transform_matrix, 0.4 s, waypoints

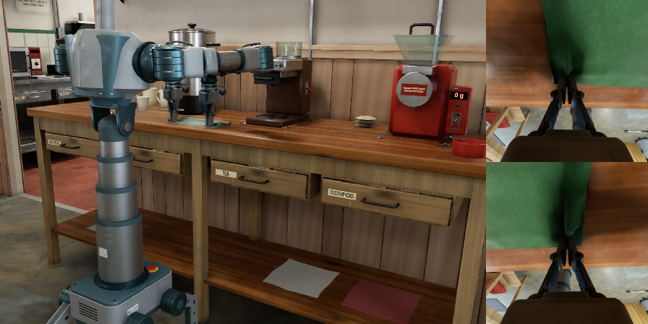R 461 -77 920, 1 0 -100, -2 -100 0, 2. L 464 118 919, 0 0 -100, -2 -100 0, 2. Base. Camera -1061 -1145 1226, 83 49 -25, 51 -86 1
right matrix: 1.000 -0.024 0.008 0.461 -0.024 -1.000 0.000 -0.077 0.008 0.000 -1.000 0.920; gripper: 0.002
left matrix: 1.000 -0.017 -0.002 0.464 -0.017 -1.000 -0.001 0.118 -0.002 0.001 -1.000 0.919; gripper: 0.002
base: 0.000 0.000 0.000

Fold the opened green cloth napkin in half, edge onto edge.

right matrix: 1.000 -0.025 0.008 0.461 -0.025 -1.000 0.000 -0.077 0.008 0.000 -1.000 0.919; gripper: 0.016
left matrix: 1.000 -0.017 -0.002 0.464 -0.017 -1.000 -0.001 0.119 -0.002 0.001 -1.000 0.918; gripper: 0.016
